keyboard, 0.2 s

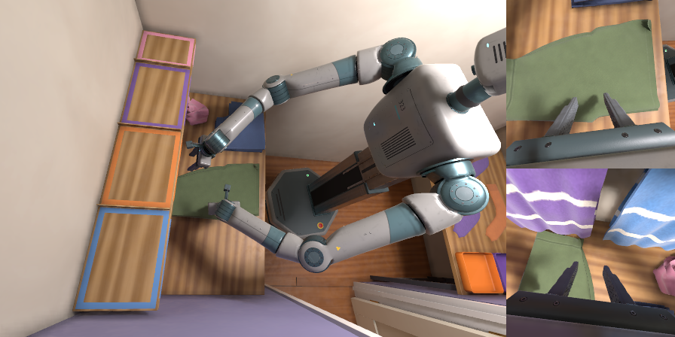R -98 1051 408, -42 91 1, 1 -1 100, 60. L 50 1137 234, -3 96 29, 99 0 11, 63. Base. Camera 1202, 16 92 35, 98 -17 0

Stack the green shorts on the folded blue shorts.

L> a8 f10 s13 k1 e4 x1
